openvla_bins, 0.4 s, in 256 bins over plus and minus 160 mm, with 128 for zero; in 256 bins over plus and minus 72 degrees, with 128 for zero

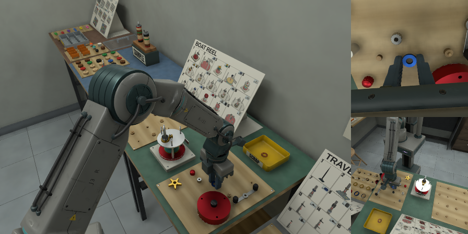R 130 215 890, 5 80 60, 52 50 -70, 23. Camera 731, -5 -79 -61

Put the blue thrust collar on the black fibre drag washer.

127 107 113 128 128 128 30
